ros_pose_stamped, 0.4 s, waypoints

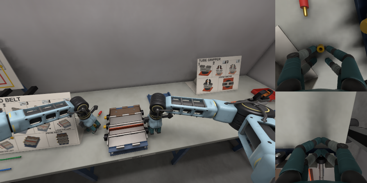R 401 -145 62, 0 0 -100, -100 0 0, 0, tips 19 -5 130, 19 6 131, -19 6 130, -19 -5 131. L 492 211 15, 0 0 -100, -49 -87 0, 22, tips 19 19 131, 19 -19 131, -19 -19 131, -19 18 131. Base. Camera 137 -14 595, 74 -12 -66, -16 -99 0
right_pose: {position: {x: 0.4010, y: -0.1452, z: 0.0618}, orientation: {x: 0.707, y: -0.707, z: 0.000, w: 0.001}}
right_gripper: {position: 0.0000}
right_thumb: {thumb_x: 0.0187, thumb_y: -0.0055, thumb_z: 0.1305}
right_index: {index_x: 0.0186, index_y: 0.0058, index_z: 0.1307}
right_middle: {middle_x: -0.0186, middle_y: 0.0058, middle_z: 0.1305}
right_ring: {ring_x: -0.0186, ring_y: -0.0054, ring_z: 0.1308}
left_pose: {position: {x: 0.4915, y: 0.2111, z: 0.0147}, orientation: {x: -0.967, y: 0.256, z: 0.001, w: 0.002}}
left_gripper: {position: 0.0223}
left_thumb: {thumb_x: 0.0189, thumb_y: 0.0191, thumb_z: 0.1308}
left_index: {index_x: 0.0186, index_y: -0.0195, index_z: 0.1309}
left_middle: {middle_x: -0.0186, middle_y: -0.0189, middle_z: 0.1306}
left_ring: {ring_x: -0.0186, ring_y: 0.0184, ring_z: 0.1309}
base: {forward: 0.0000, left: 0.0000, turn_left: 0.000}

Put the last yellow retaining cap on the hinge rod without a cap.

right_pose: {position: {x: 0.4009, y: -0.1448, z: 0.0619}, orientation: {x: 0.707, y: -0.707, z: 0.000, w: 0.001}}
right_thumb: {thumb_x: 0.0187, thumb_y: 0.0018, thumb_z: 0.1273}
right_index: {index_x: 0.0186, index_y: -0.0062, index_z: 0.1247}
right_middle: {middle_x: -0.0186, middle_y: -0.0063, middle_z: 0.1244}
right_ring: {ring_x: -0.0186, ring_y: 0.0068, ring_z: 0.1247}
left_pose: {position: {x: 0.4916, y: 0.2112, z: 0.0151}, orientation: {x: -0.967, y: 0.256, z: 0.001, w: 0.002}}
left_gripper: {position: 0.0103}
left_thumb: {thumb_x: 0.0189, thumb_y: 0.0124, thumb_z: 0.1308}
left_index: {index_x: 0.0186, index_y: -0.0130, index_z: 0.1309}
left_middle: {middle_x: -0.0186, middle_y: -0.0124, middle_z: 0.1306}
left_ring: {ring_x: -0.0186, ring_y: 0.0111, ring_z: 0.1309}
base: {forward: 0.0000, left: -0.0002, turn_left: 0.000}
